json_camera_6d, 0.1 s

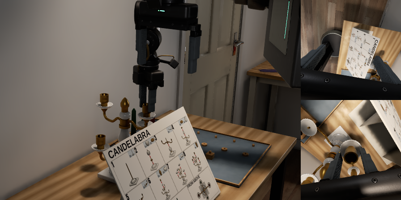R -10 18 1367, -3 95 31, 52 28 -81, 41. L 32 -77 891, -3 95 30, -83 -19 52, 110. Camera 1507, 3 -95 -31
{"right": {"position": [-0.010, 0.018, 1.367], "rotation": [0.852, -0.136, 0.506, 0.523, 0.276, -0.807], "gripper": 0.041}, "left": {"position": [0.032, -0.077, 0.891], "rotation": [-0.554, 0.238, -0.798, -0.832, -0.188, 0.522], "gripper": 0.110}}

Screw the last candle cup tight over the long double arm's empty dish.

{"right": {"position": [-0.006, -0.001, 1.365], "rotation": [0.828, -0.149, 0.540, 0.560, 0.269, -0.784], "gripper": 0.041}, "left": {"position": [0.033, -0.077, 0.891], "rotation": [-0.554, 0.238, -0.798, -0.832, -0.189, 0.521], "gripper": 0.110}}
